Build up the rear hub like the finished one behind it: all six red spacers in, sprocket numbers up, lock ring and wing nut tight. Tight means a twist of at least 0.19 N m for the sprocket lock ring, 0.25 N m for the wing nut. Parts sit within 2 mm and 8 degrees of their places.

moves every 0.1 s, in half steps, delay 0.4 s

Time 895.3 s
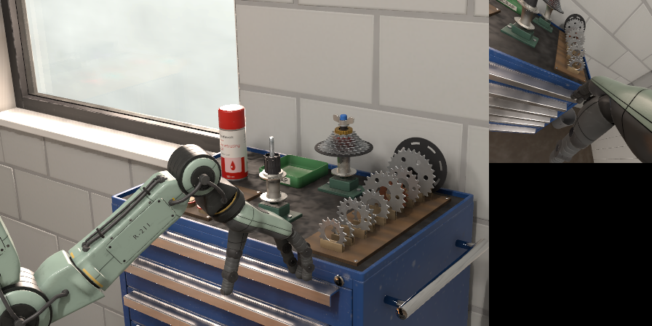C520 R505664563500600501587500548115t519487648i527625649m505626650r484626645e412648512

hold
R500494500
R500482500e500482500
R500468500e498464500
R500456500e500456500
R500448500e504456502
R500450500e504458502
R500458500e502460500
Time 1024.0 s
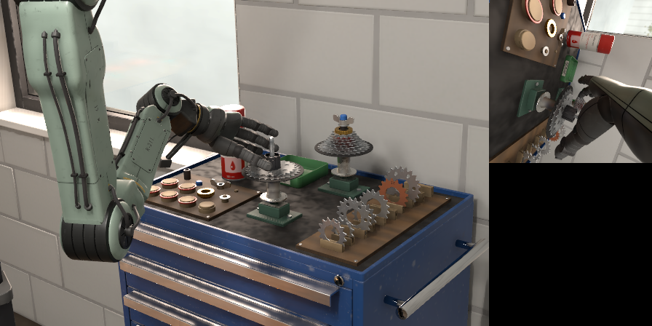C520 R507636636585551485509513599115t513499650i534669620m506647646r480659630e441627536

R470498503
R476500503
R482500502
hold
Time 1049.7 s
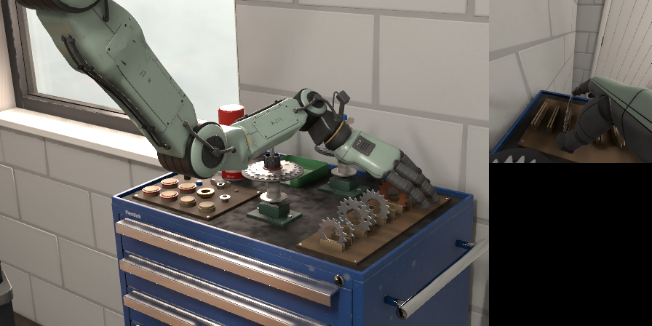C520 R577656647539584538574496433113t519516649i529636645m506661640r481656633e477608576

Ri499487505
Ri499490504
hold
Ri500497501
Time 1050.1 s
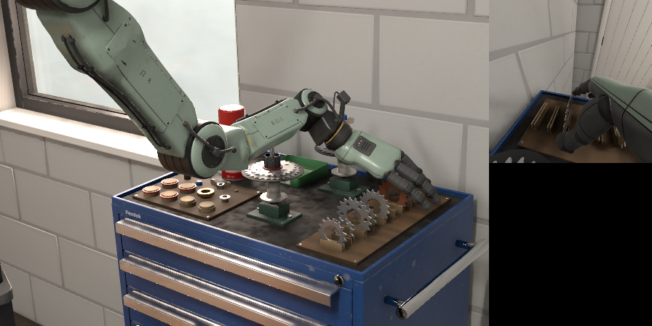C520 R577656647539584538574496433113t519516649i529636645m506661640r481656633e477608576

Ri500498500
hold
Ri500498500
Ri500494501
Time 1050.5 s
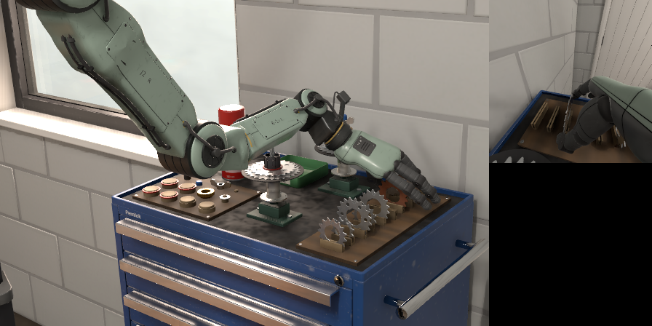C520 R577656647539584538574496433108t519516649i528626649m506661640r481656633e477608576

Ri500494501
Ri500494501
Ri499493501
Ri499492501
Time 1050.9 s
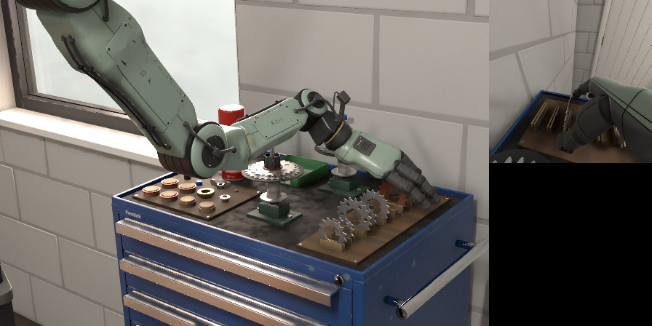C520 R577656647539584538574496433107t519516649i528622649m506661640r481656633e477608576

Ri499492501
Ri500490501
Ri500486501
Ri500483502
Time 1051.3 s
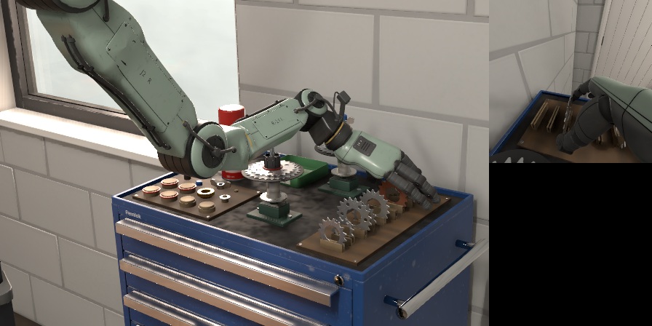C520 R577656647539584538574496433106t519514649i527617650m506661640r481656633e477608576

Ri500483501
Ri500483501
Rt501507500
Rt501508500i498486501
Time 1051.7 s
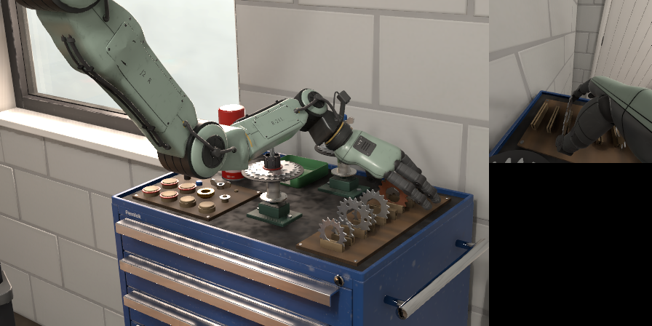C520 R577656647539584538574496433107t519511649i528612650m506661640r481656633e477608576

hold
hold
hold
R500500498
R502498496
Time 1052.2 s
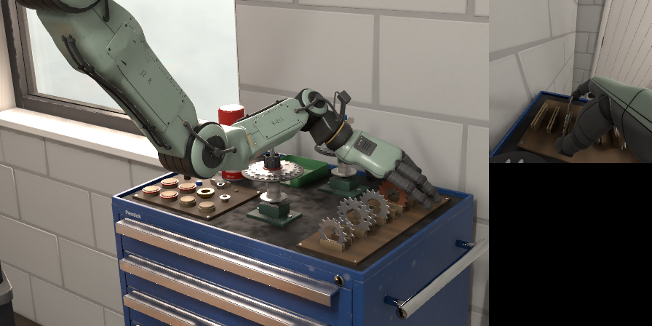C520 R577656647539584538574495433107t518509649i529609651m506661640r481656633e477608576

R502494498
R502488500
R500486500
R500484498
R498486498
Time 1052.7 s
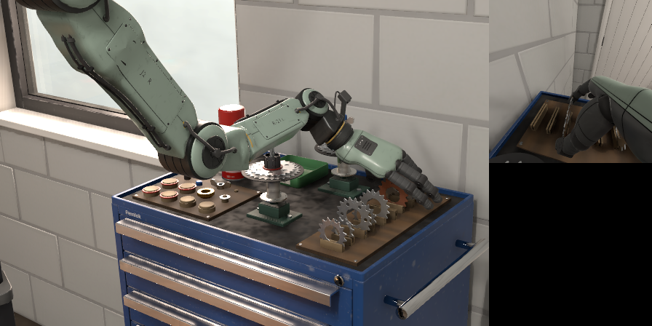C520 R578656647539584538574496433107t518508648i528607651m506661640r481656633e477608576

R500486498
R500484498
R498484496
R497482494t498507500i499492500
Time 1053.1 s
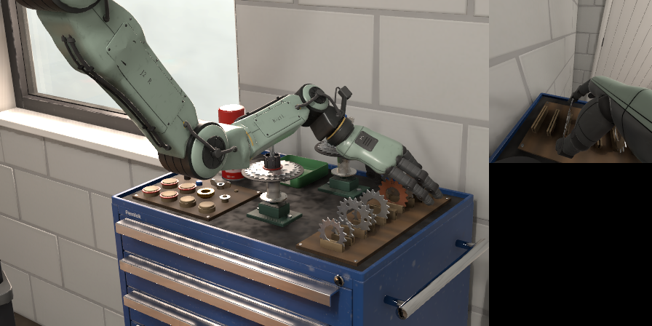C520 R578653647539584538574496433107t517507648i528606651m506661640r481656633e477608576

R497476494t497505500i499492500
R497472494t496502500i499497500
R498470496t496500500i499501500
R498474498t499504500i500497500
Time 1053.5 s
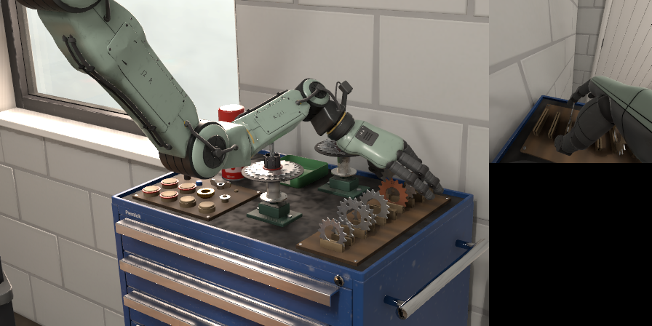C520 R578649647539584538574496433098t521512649i528598652m506661640r481656633e477608576

R500480500
R500500500
R500510500
hold
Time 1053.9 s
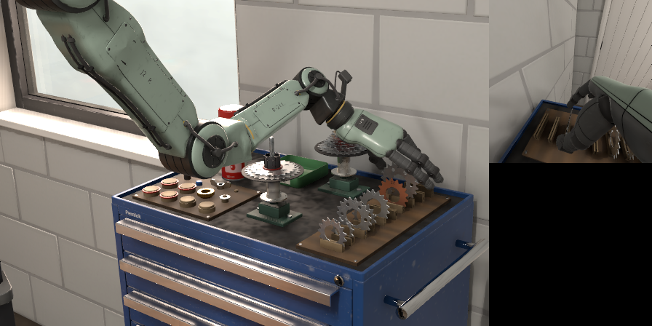C520 R578644646539584538574496433096t518513649i527595652m506661640r481656633e477608576

hold
hold
Ri500505499
Ri500517500
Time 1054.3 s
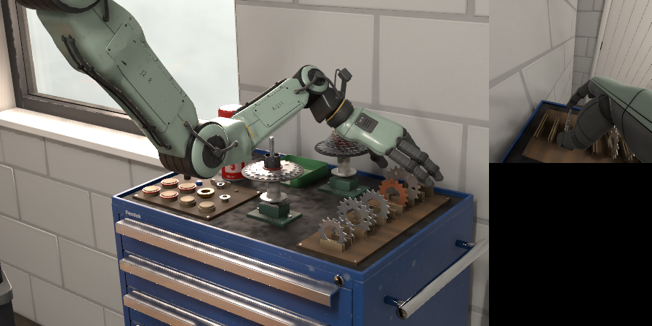C520 R578644647539584538574496433090t519517649i527592652m506661640r481656633e477608576

Ri500517499
Ri500517498
Ri501516497
Ri501511498
Ri500507499
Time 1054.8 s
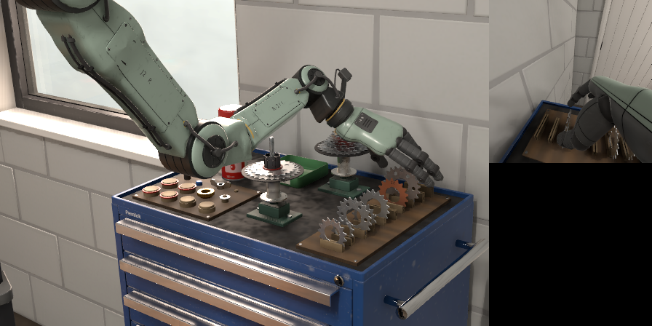C520 R578644647539584538574496433096t519517649i527604652m506661640r481656633e477608576

Ri500505499
Ri500504499
Ri500505499
hold
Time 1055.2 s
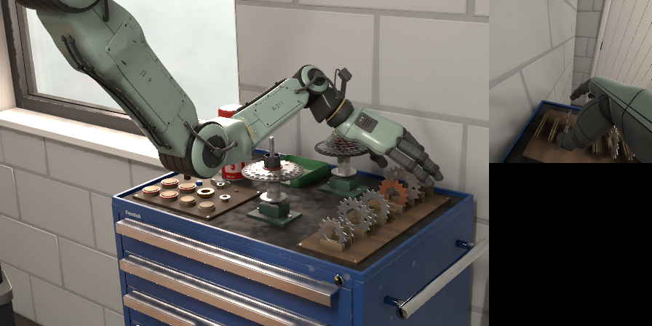C520 R578644647539584538574496433105t519517649i528621649m506661640r481656633e477608576

Ri500504499
Ri500505498
R498504500
R498508502500500502500
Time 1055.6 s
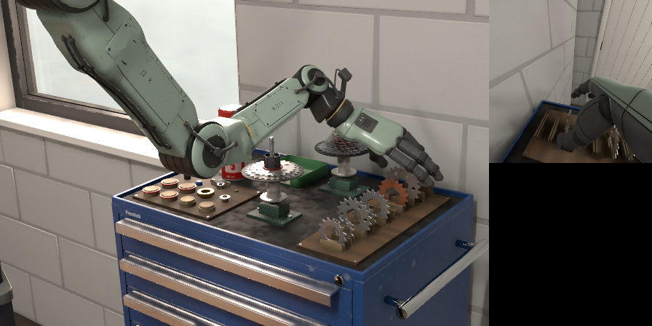C520 R578644647539584538574496433109t519517649i528629648m506661640r481656633e477608576

R496510502502500502500
R496508502502502502500
R494508501
R496508502
R496512502502500502500
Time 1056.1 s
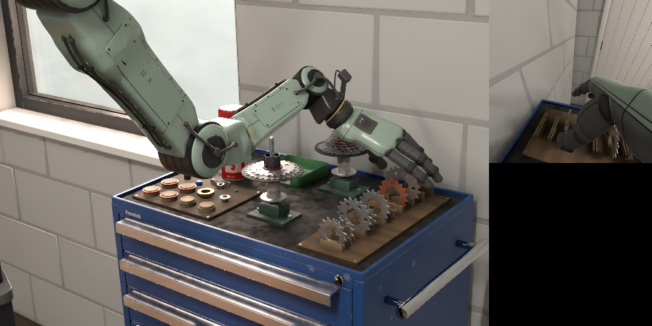C520 R577645647539584538574496433111t519517649i528634646m506661640r481656633e477607576

R496510502
R498510500
R498510500500500502500
R498512500
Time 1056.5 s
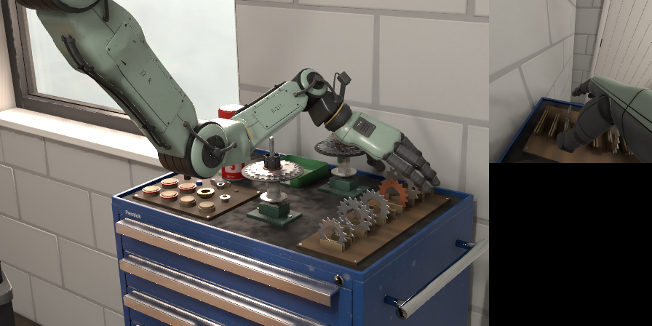C520 R576647647538584538573498432111t519517649i528634646m506661640r481656633e477608576

R500512500
R500510500
R500510500
R500510500
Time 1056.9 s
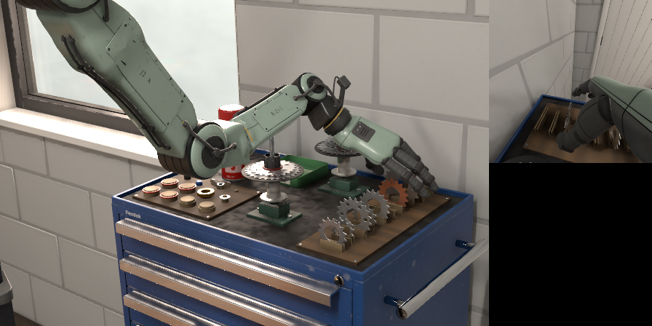C520 R576649648537584539573499432111t519517649i528634646m506661640r481656633e477608576

R500510500
R498510500
R498510500
R502510498
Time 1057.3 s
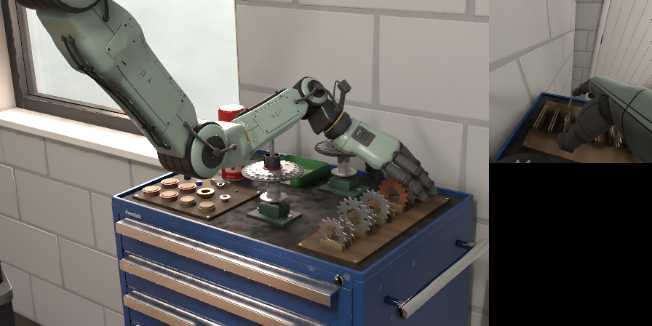C520 R576652648537584539573499432111t519517649i528634646m506661640r481656633e477608576

R504510498
R505508495
R507506495
R507504495
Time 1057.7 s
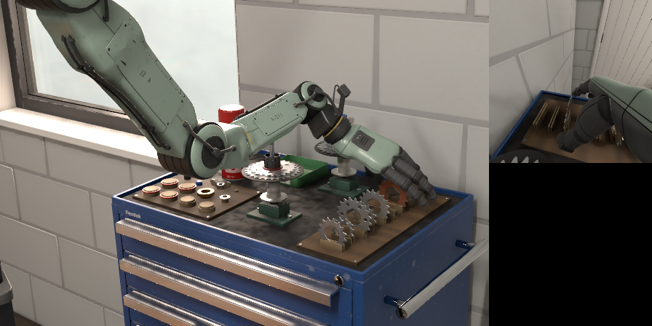C520 R576654648537584539573499432111t519517649i528634646m506661640r481656633e477608576

hold
R502500498
hold
hold
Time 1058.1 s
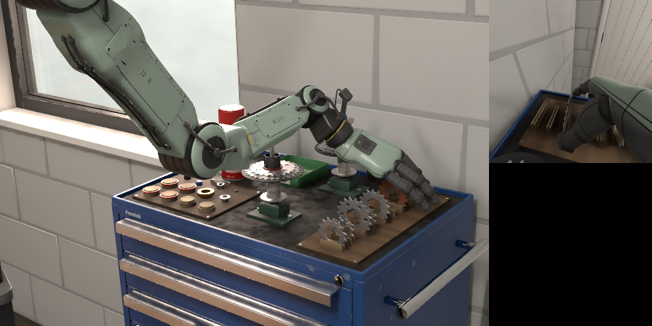C520 R577656647537584539573499432112t519516649i528634646m506661640r481656633e477608576

Ri500493503
Ri500491503
Ri500494502
Ri500497501
Ri500495501
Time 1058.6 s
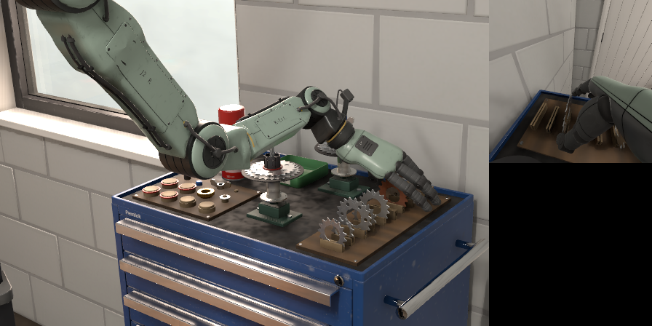C520 R577656647537584539573499432112t519516649i528634646m506661640r481656633e477608575

hold
hold
Ri500495500
hold
Ri499494501
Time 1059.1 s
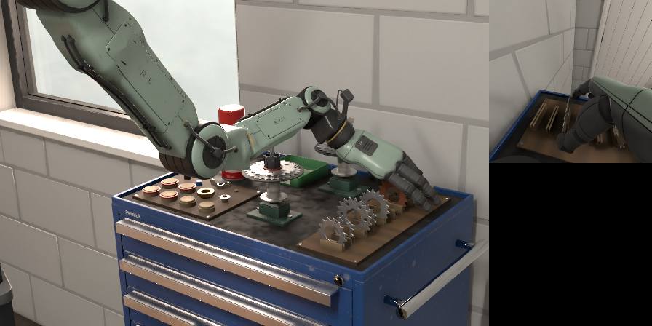C520 R577656647537584539573499432107t519516649i528622649m506661640r481656633e477608575

Ri499490501
Ri499488501
R500498500i499488501
R500496500i500487501
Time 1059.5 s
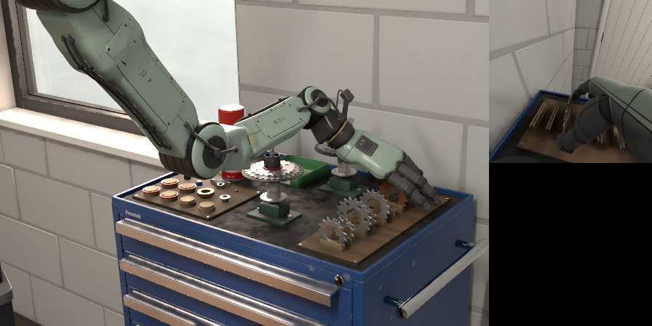C520 R577656647537584539573499432105t519515649i528618649m506661640r481656633e477608575

R500492500i500487501
R500492500
R500494500
R500492500
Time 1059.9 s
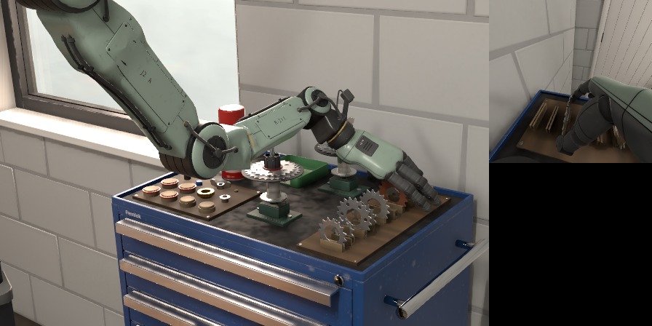C520 R577656647537584539573499432106t518511649i527613650m506661640r481656633e477608575

R500492500
R500492498
R498492500
R498492500
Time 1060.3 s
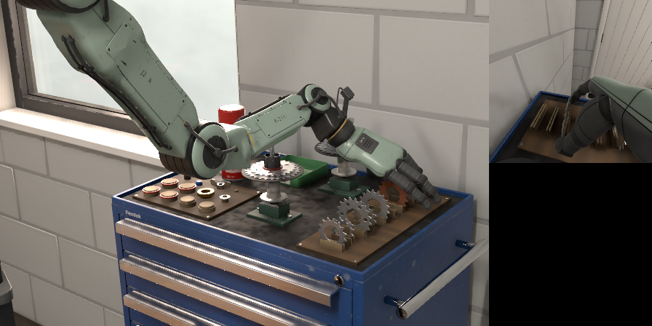C520 R578655647537584539573499432107t518509649i527610650m506661640r481656633e478608575

R500492500
R500494500
hold
hold
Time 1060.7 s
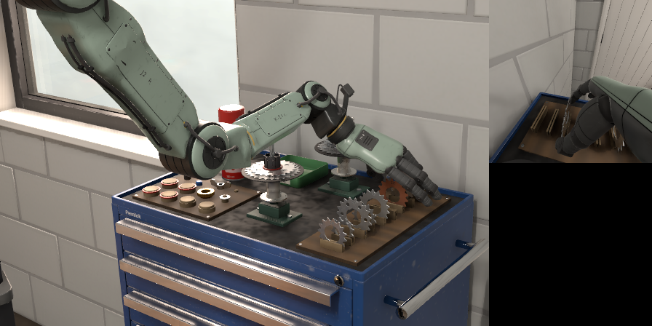C520 R577653647537584539573499432107t518509649i527610650m506661640r481656633e477608575

R500490500
R498478498
R498464498500498500500
R498454498496494498500
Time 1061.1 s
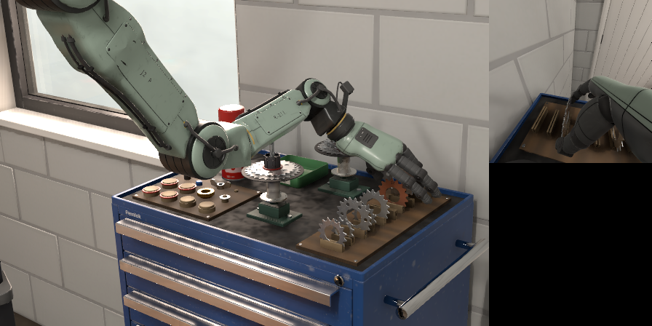C520 R577652647537584539573499432107t518509649i527610650m506661640r481656633e477608575

R494450497492486497500
R490452497488480497500
R488456497486476498500
R488460497486476498500
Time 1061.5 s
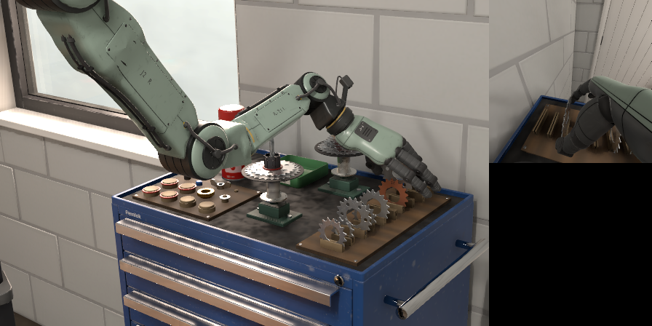C520 R577646646537584539574499433107t518509649i527610650m506661640r481656633e477608575

R488466497484476498500
R488468497484476498500
R486468498486476498500
R486468498485476496500
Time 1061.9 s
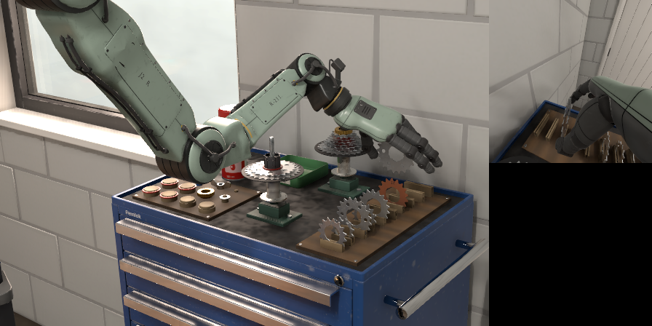C520 R574635646532587536584491446107t518509649i527609650m506661640r481656633e476610573

R483470496485476496500
R481472496485476496500
R482476498485476496500
R480478498485476496500
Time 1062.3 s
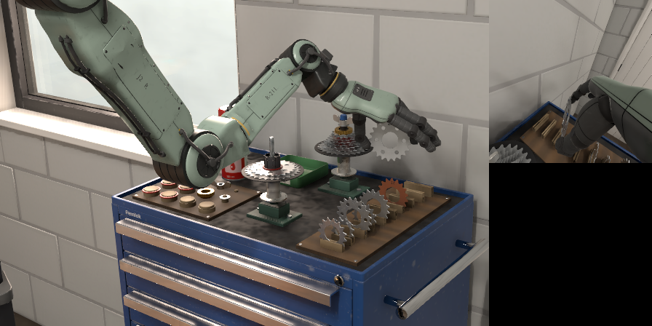C520 R571628645528591531592484464107t518509649i527609650m506661640r481656633e475611571

R478480499485476496500
R476480499485476494500
R473482497485478494500
R471484497485478494500
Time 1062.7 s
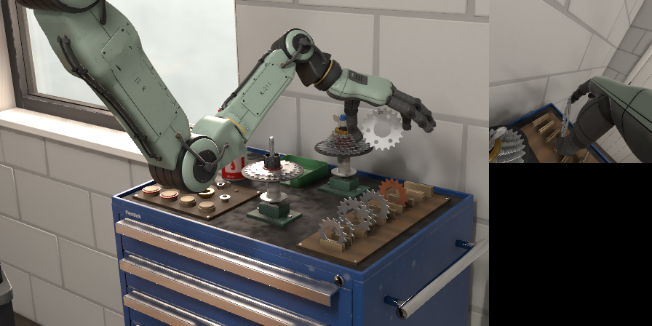C520 R567623645526593526596478482107t518508649i527609650m506661640r481656633e473612570

R471486497485476492500
R471486497485476492500
R470488498485478492500
R469490496485478492500
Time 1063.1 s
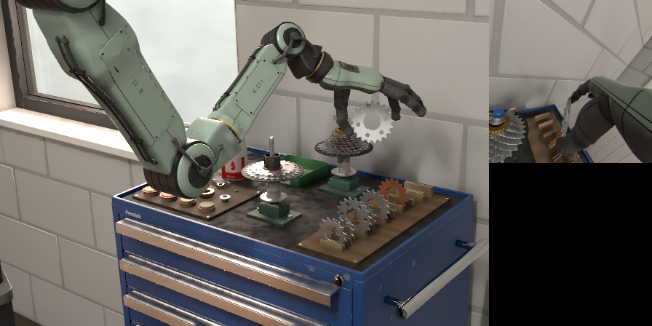C520 R562619644526595519596473502107t518508649i527609650m506661640r481656633e471614568

R467492496485478492500
R468492498485478492500
R468492498485478490500
R466494498485478490500
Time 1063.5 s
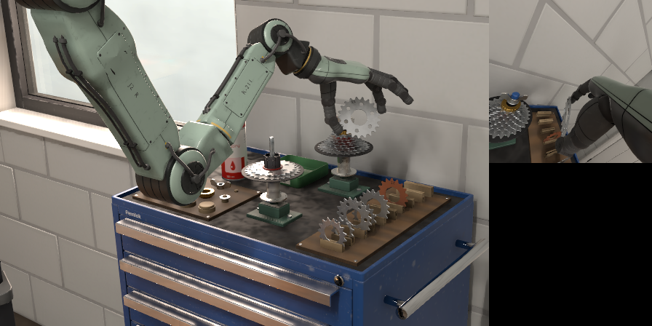C520 R555616643529595513592468523108t518508649i527609650m506661640r481656633e468616566

R464496498485480490500
R466496498485480490500
R465498496484480488500
R465498496484478488500
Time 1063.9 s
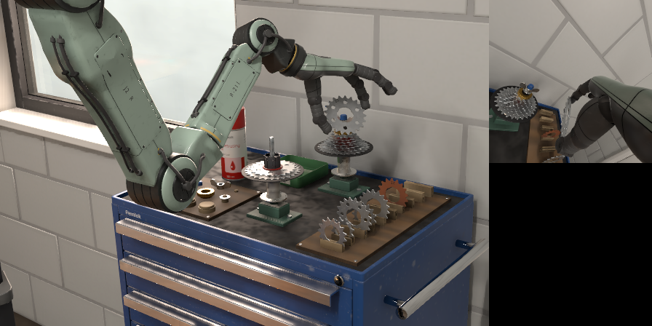C520 R548614642535593507584466542108t518508649i527609650m506661640r481656633e464618563

R465500494484478488500
R465500494484480488500
R465500496486480487500
R466500498486480486500
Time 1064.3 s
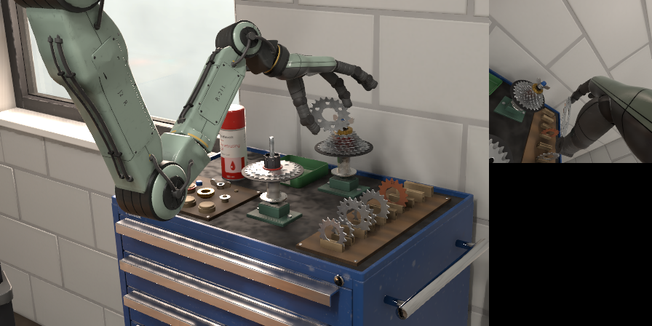C520 R539613642544590501571465562108t518508649i527609650m506661640r481656633e458621559

R466504498484480486500
R468504498486482486500
R470506498486482486500
R471506497486480486500
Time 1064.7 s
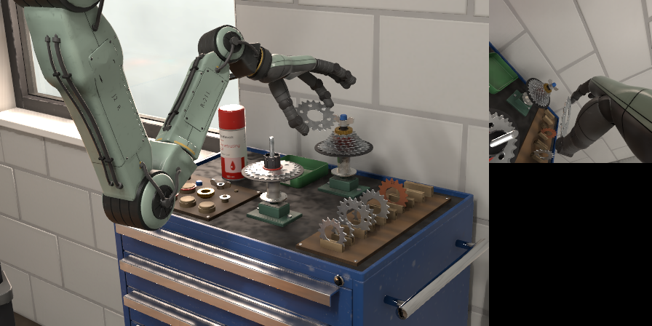C520 R533613641551586499558466574108t518508649i527609650m506661640r481656633e455623555

R471506497486480484500
R471504497486482484500
R473504497486482484500
R473506497486482484500
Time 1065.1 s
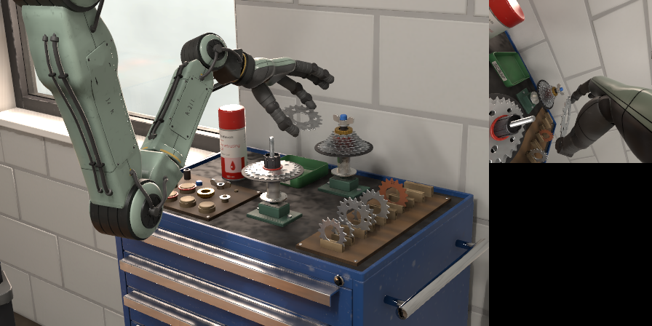C520 R526614640562579497542470586108t518508649i527609650m506661640r481656633e450625550

R475510495486482484500
R477512497488482481500
R477516497488482481500
R477518497488484483500
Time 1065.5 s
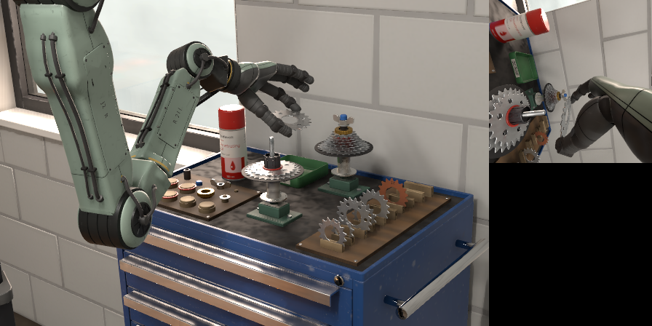C520 R519615640573569499523477595108t518508649i527609650m506661640r481656633e445626543

R486510500493490491500
R496504500
hold
hold
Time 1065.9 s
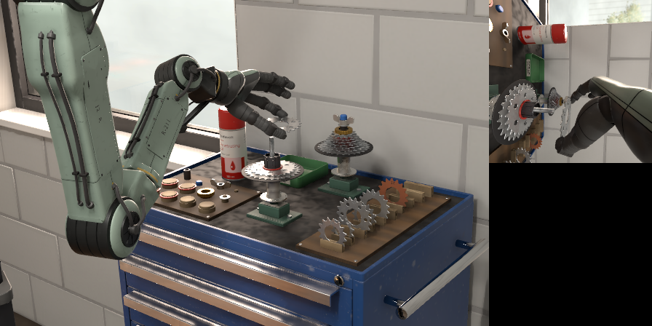C520 R514617639581558503507485599108t518508649i527609650m506661640r481656633e442627536

hold
R498502500498500502500
R496506500496502504500
R494508501495502507500
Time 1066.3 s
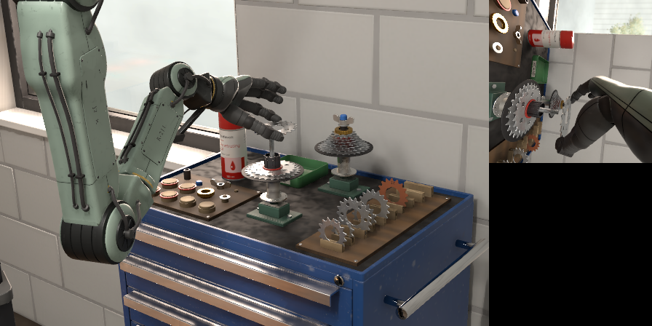C520 R513618639583556504503487599108t518508649i527609650m506661640r481656633e442628535

R494508503495502507500
R494510503497502506500
R494510501497502506500
R496508498
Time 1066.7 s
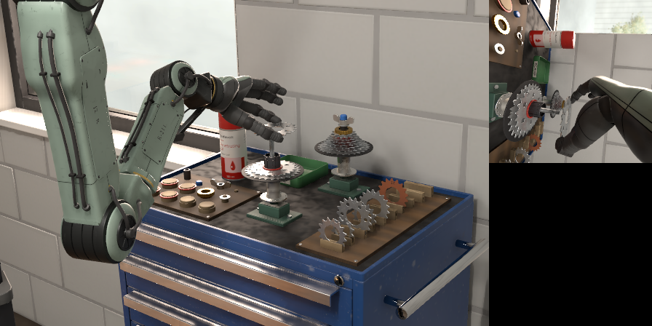C520 R513619639582557503504488599108t518508649i527609650m506661640r481656633e442627536

R498510498
R498512500
R500510500498500500500
R500510500
